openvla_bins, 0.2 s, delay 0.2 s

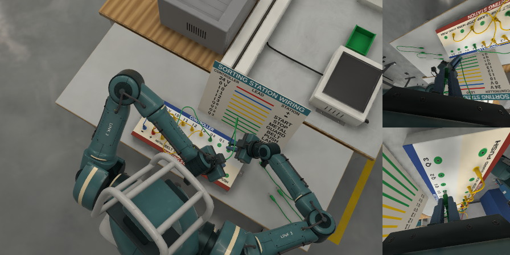R 161 76 1414, -59 -5 81, -43 86 -26, 11. L 103 125 1202, 41 8 91, -40 -88 26, 10. Base. Camera 1511, 1 -28 -96

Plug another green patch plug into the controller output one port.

119 126 139 128 128 127 0 122 132 145 127 124 124 0 128 128 128
